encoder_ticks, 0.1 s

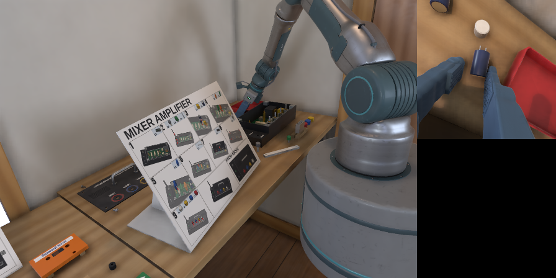R joints 38 49 96 66 23 66, 621 -342 819, 52 5 -85, 25 -96 10, 35. Torso joints 160. Base. Camera -46 691 1282, 58 -69 -43, -78 -62 -7
2476,2611,3142,2802,2311,2803,35,160,0,0,2048

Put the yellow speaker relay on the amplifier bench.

2476,2583,3145,2744,2321,2866,35,160,0,0,2048
